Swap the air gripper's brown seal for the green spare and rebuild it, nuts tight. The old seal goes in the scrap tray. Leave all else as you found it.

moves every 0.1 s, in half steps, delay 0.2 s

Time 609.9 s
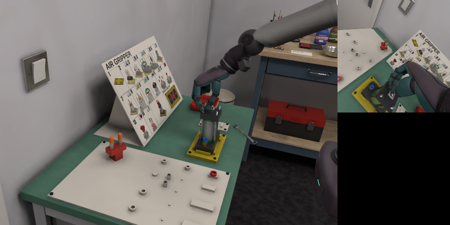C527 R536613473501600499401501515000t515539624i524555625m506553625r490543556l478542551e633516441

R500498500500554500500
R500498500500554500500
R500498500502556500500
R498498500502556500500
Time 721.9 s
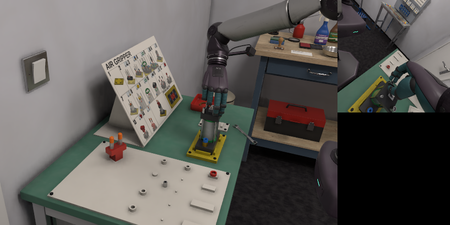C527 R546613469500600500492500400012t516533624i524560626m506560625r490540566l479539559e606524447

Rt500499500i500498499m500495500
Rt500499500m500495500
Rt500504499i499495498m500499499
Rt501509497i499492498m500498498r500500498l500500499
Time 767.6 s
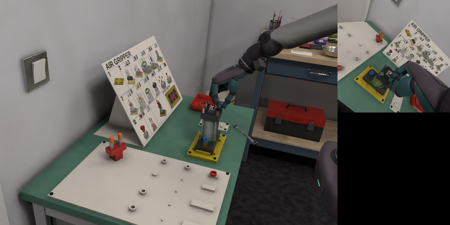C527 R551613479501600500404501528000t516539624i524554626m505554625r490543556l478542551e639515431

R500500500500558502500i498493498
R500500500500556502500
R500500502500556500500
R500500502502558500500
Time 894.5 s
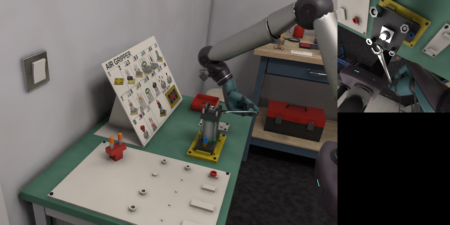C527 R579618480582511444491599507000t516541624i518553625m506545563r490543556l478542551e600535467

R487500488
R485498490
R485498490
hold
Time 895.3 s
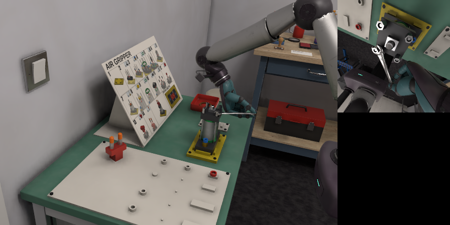C527 R576618477581511442492599507000t516541624i518553625m506545563r490543556l478542551e599535466

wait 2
R502504496497506506500
R505510491493512509500
R509514481492520513500
R510514473492528513500
R508510469495534509500
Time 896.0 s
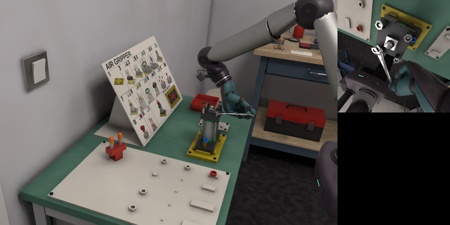C527 R576619475577512438488599505000t516541624i518553625m506545563r490543556l478542551e601534467

R508506467497536506500
R507502465500536502500
R505500462500536502500
R503498462500536502500
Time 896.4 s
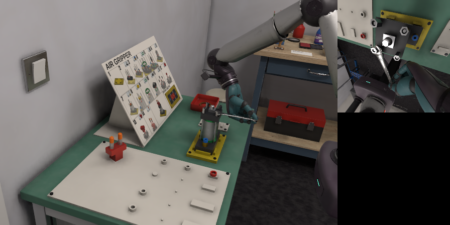C527 R577621470564514424485599506000t516541624i518553625m506545563r490543556l478542551e605532466

R501498462500538500500
R499498464500538500500
R499500464500538500500
R496500465500536500500
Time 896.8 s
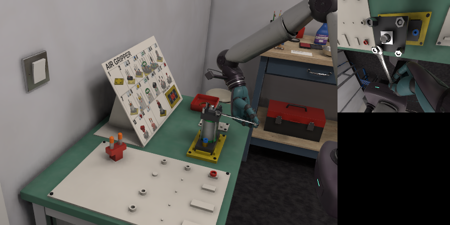C527 R576621463547514413487599509000t516541624i517553625m506545563r490543556l478542551e609528464

R494500465500536500500
R492498465500536500500
R490498464500536500500
R488498466500536502500
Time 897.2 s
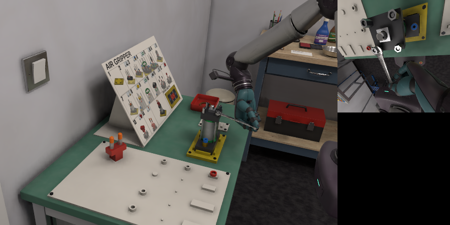C527 R574621458529514405489599511000t516541624i517553625m506545563r490543556l478542551e613526461

R486498466500538502500t502512496i501488495
R486498468500538500500
R484498470500538500500
R482500469500536500500
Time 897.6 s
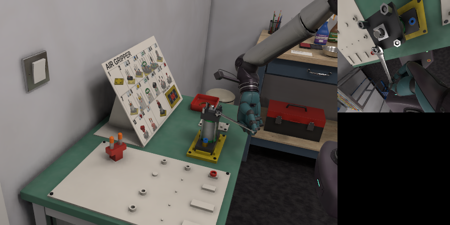C527 R571621452509514401491599513000t515541624i516553625m506545563r490543556l478542551e617523457

R482500469500536500500
R483498474500532500500
R486498480500526500500
R492498487
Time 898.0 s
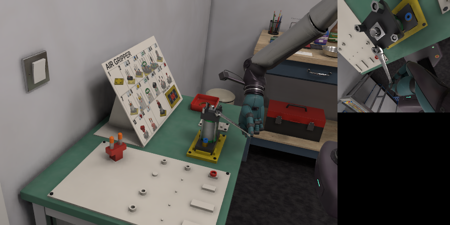C527 R568621448490514401494599514000t515541624i516553625m506545563r490543556l478542551e620521453

R495500493
hold
R500500498500502500500
hold
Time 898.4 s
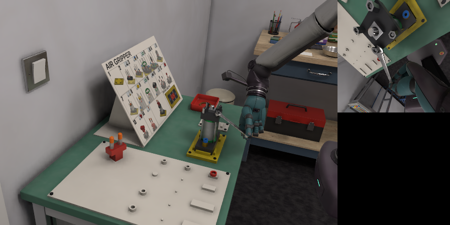C527 R566621446483514402494599515000t515541624i516553625m506545563r490543556l478542551e621520451

hold
hold
R506498503502492500500
R509498507502486500500
R515494508500484498500
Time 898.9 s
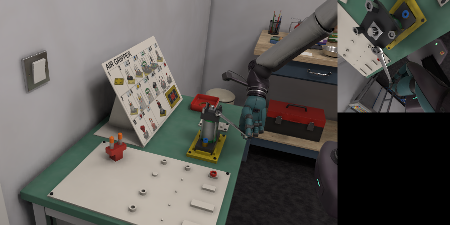C527 R566621446483514402495599515000t515541624i516553625m506545563r490543556l478542551e621520451

R520490505499486496500
R522478499497490494500
R523468493495494491500
R521460497493494489500
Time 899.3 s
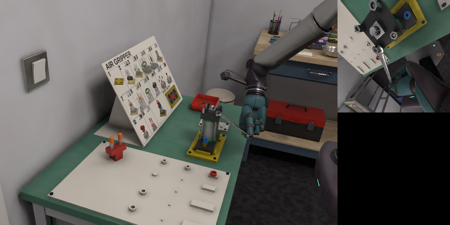C527 R568620447491514401495599514000t516541624i516553625m506545563r490543556l478542551e621520452

R520460503493490489500
R520470517495478493500
R522482529499468496500
R523492539498458498500
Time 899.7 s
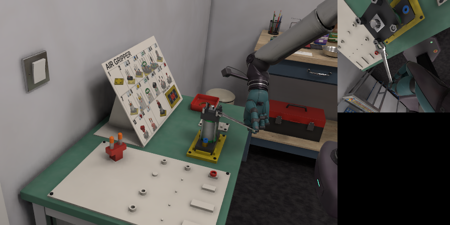C527 R572614447496511401500599511000t517541624i516553625m506545563r490543556l478542551e622519450

R522496545498452500500t500512495
R520496549500450500500e468522542
R518498551500450500500
R515498552500450500500
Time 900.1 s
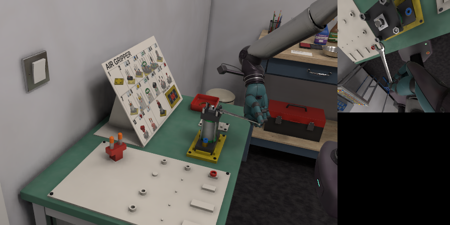C527 R576612453518510402499599510000t517541624i516553625m506545563r490543556l478542551e618522455

R513498552500448500500
R509500554500448500500
R505500553500448500500
R501500555500450500500
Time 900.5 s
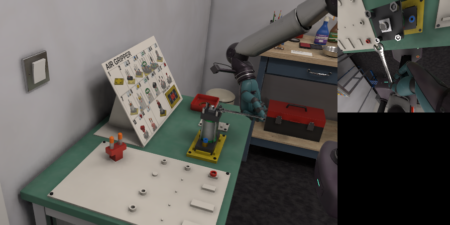C527 R579612462544510411496599510000t516541624i516553625m506545563r490543556l478542551e613526461

R499500554500450500500
R495500552500450500500t499512496
R492502549500450500500
R490504545500456500500
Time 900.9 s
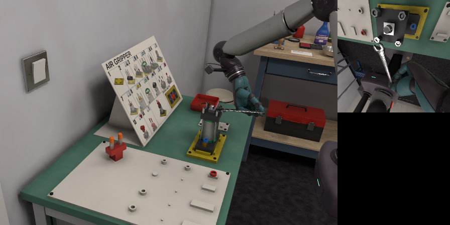C527 R580612471567510427494599508000t516541624i516553625m506545563r490543556l478542551e607530465

R491508537500464500500
R495520526500476500500
R498532514
R501528506
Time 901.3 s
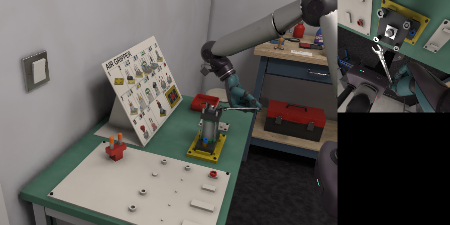C527 R579613479582510444492599507000t516541624i516553625m506545563r490543556l478542551e602534467

hold
hold
hold
hold
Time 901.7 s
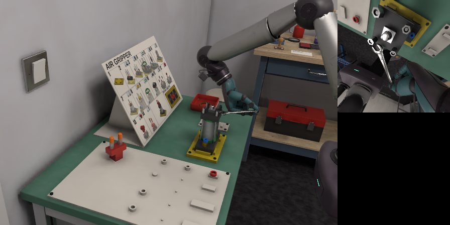C527 R579617480584510447492600506000t516541624i516553625m506545563r490543556l478542551e601535469

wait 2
R502500496498504502500
R501502494494508503500
R499502492493510505500
R495502491494508503500
R491500491
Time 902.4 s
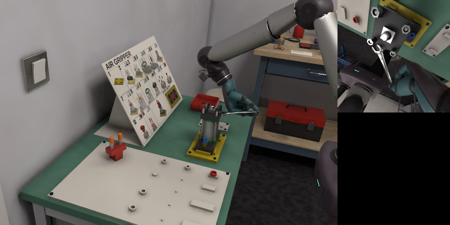C527 R579618480583510445491600505000t516541624i516553625m506545563r490543556l478542551e601535469

R489500491
R487498490
R487498490
R491498493
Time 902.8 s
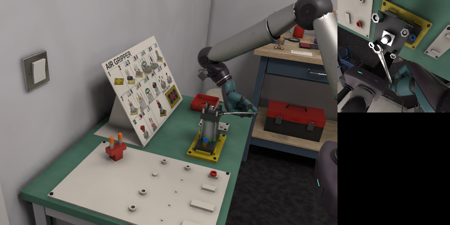C527 R577618478581509443490599503000t516541624i516553625m506545563r490543556l478542551e601536469

hold
hold
hold
hold
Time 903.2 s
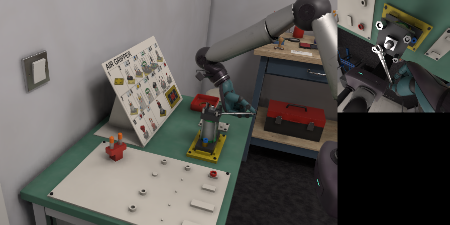C527 R576618477581509443490599503000t516541624i516553625m506545563r490543556l478542551e600536469

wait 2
R503504494497506506500
R505508491496512512500
R509512481494522515500
R510512473494530515500
R510510469496534512500
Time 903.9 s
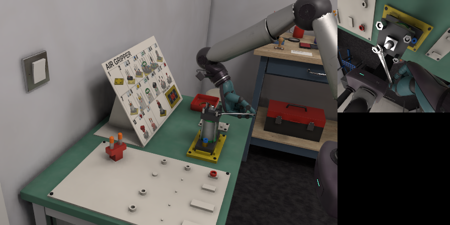C527 R576619476579511440487599502000t515541624i516553625m506545563r490543556l478542551e602535470

R511504465497536506500
R509502463500538502500
R507500461500538500500
R505500462500538500500
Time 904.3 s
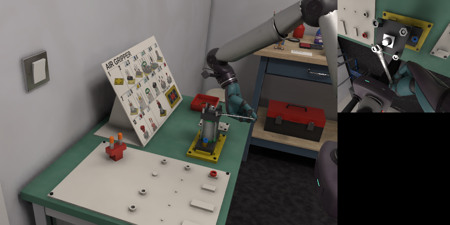C527 R577620471566514426482598502000t515541624i516554625m506545563r490543556l478542551e606532469

R503498462500538500500
R501498462500538502500
R499498462500538502500
R497498461500538500500
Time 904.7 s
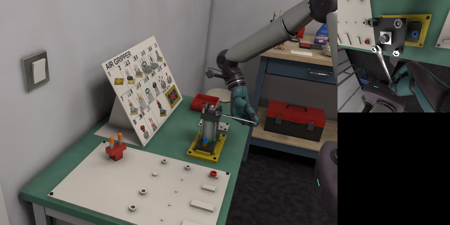C527 R576620465549514414483598506000t515541624i516554625m506545563r490543556l478542551e611529466

R495500461500538500500
R493500463500536500500
R491498463500536500500
R489498462500538500500
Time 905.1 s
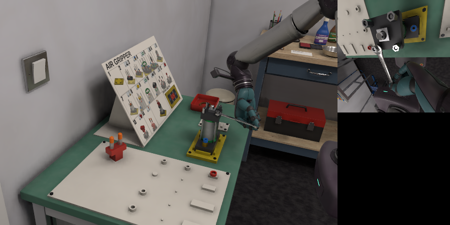C527 R575620459530514406485598509000t515541624i516554625m506545563r490543556l478542551e615526462

R486498464500538500500
R485498464500538502500
R482498465500538502500
R480498467500538500500
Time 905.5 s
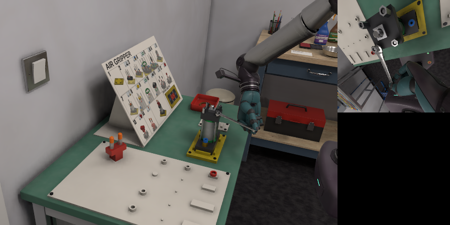C527 R572620453510513401487598512000t515541624i516554625m506545563r490543556l478542551e619523458

R480498469500536500500
R481500471502532500500
R483500478502526500500
R488500484500518500500
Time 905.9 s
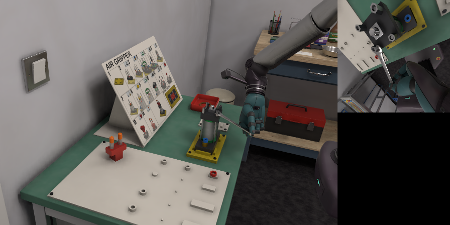C527 R569620449490513401490598514000t515541624i516554625m506545563r490543556l478542551e622520454

hold
hold
hold
hold
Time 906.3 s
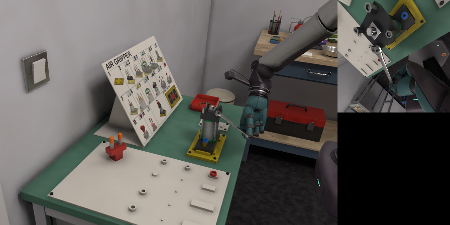C527 R567620447481513403491598515000t515541624i516554625m506545563r490543556l478542551e624520452

hold
hold
R504498502502492502500
R507498505502486500500
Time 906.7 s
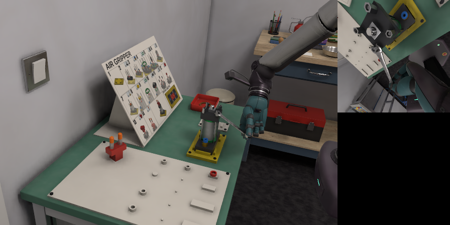C527 R566620446480513403491598515000t515541624i516554625m506545563r490543556l478542551e624519452

R511494505500482500500
R516490502498484498500
R521478497497488496500
R521468493495492491500
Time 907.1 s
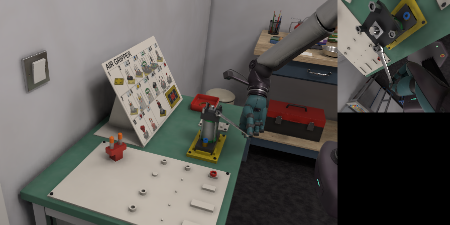C527 R568620447488513402491598515000t515541624i516554625m506545563r490543556l478542551e623520453

R521460497495494489500
R520460505495490489500
R520470517497480494500
R522482529497468496500
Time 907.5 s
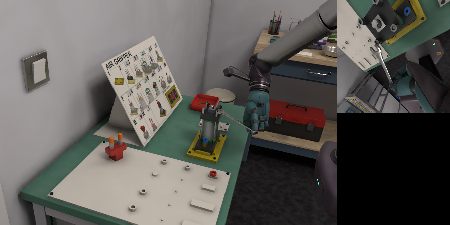C527 R571614446493511401495599512000t515541624i516554625m506545563r490543556l478542551e625519450

R523492539498458498500
R522496545500452500500
R520496549500450500500
R518498551500450500500
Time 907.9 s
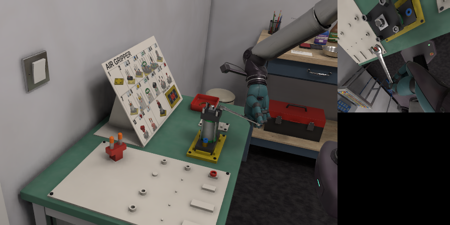C527 R575612452512511401495599510000t515541624i516554625m506545563r490543556l478542551e621521454

R515498552500450500500
R513498554500450500500
R509498556500448500500
R505500555500448500500
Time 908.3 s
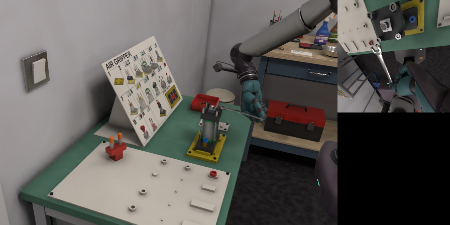C527 R579612460539511408492599508000t515541624i516554625m506545563r490543556l478542551e616524460

R501500553500448500500
R499500552500450500500
R495500552500450500500e468530528
R491502551500450500500e468530526
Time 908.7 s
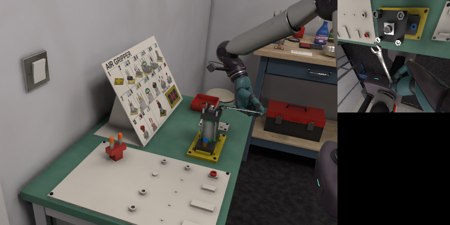C527 R580612470563511423490599506000t515541624i516554625m506545563r490543556l478542551e610529465

R490504545500456500500
R491508537500464500500
R495520526500476500500
R498532514
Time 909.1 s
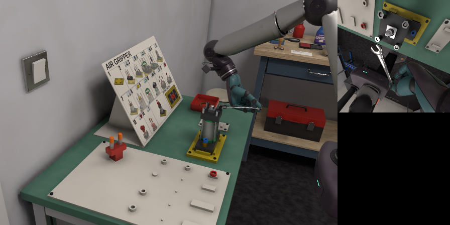C527 R579613478580511441489599503000t515541624i516554625m506545563r490543556l478542551e605533469

R501528506
hold
R502506500
hold
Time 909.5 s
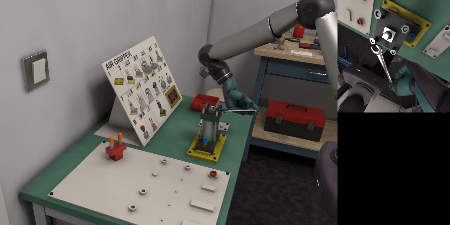C527 R579617480583510445489599503000t515541624i516554625m506545563r490543556l478542551e603535470

hold
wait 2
R502500498502504500500
R502502496504508499500
R499502494504508499500
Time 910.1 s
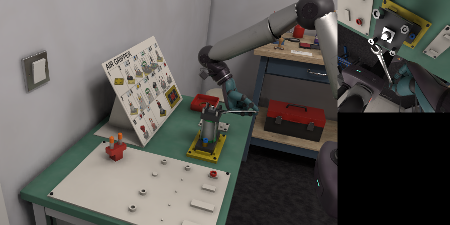C527 R579617480583511445489599503000t515541624i516554625m506545563r490543556l478542551e602535471

R495502493504508499500
R491502491502504500500
R489500491
R487500490
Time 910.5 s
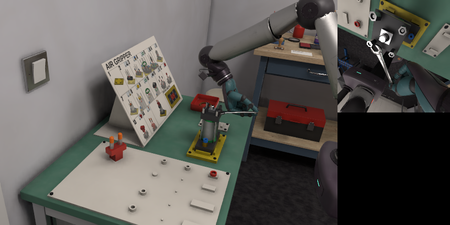C527 R578618479581511442490599506000t515541624i516554625m506545563r490543556l478542551e602535470

R487498490
R491498493
hold
hold
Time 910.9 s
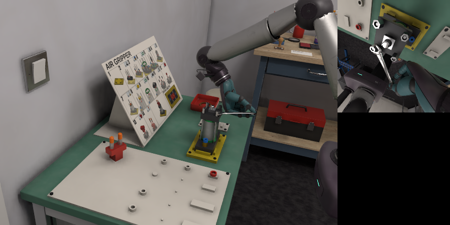C527 R576618478581511442490599506000t515541624i516554625m506545563r490543556l478542551e601536470

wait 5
R500502498500500502500
R502506496497498506500
R503508494495496509500
R503508492495500511500
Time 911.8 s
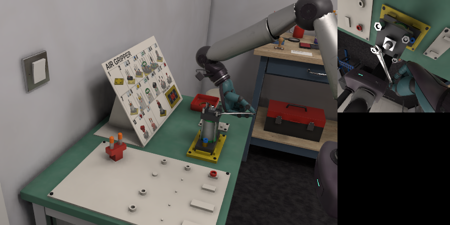C527 R575618478581511442490599505000t515541624i516554625m506545563r490543556l478542551e601536470

R503508490495504511500
R504508488497508510500
R506506487497512508500
R506502487498514504500
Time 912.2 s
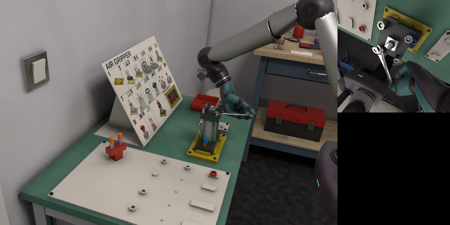C527 R576620476580514441484599503000t515541624i516554625m506545563r490543556l478542551e603535470

R506500487500514502500
R506500487500514500500
R504500484500514500500
R504498482500514500500
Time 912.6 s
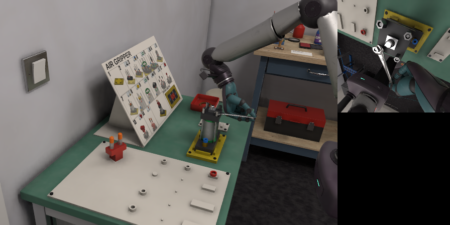C527 R576620475575515436482598503000t515541624i516554625m506545563r490543556l478542551e605534470

R504498482500514500500
R505498480500514502500
R505498480500516502500
R505498480500516500500
